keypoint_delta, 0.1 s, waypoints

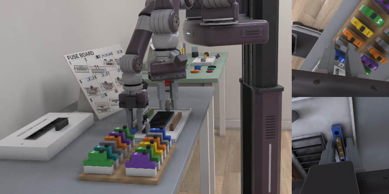R -62 403 1293, 0 100 0, -97 0 25, 24. L 46 258 1011, 0 100 0, -98 0 -19, 23. Base. Camera 427, -1 22 97, 100 6 0

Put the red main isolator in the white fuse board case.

R500488500503500498495500500 L500500500 B500499500
